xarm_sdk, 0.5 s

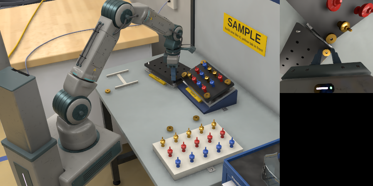R 604 -97 860, 0 0 -100, -89 -45 0, 32. Base. Camera -667 -939 1782, 64 53 -55, 60 -80 -7
arm.set_servo_cartesian([604.3, -96.6, 859.9, 179.9, -0.1, -63.2])
arm.set_gripper_position(246)
base.move(0.0, 0.0, 0.0)

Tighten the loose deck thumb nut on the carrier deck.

arm.set_servo_cartesian([604.3, -96.4, 860.0, 180.0, 0.0, -41.6])
arm.set_gripper_position(0)
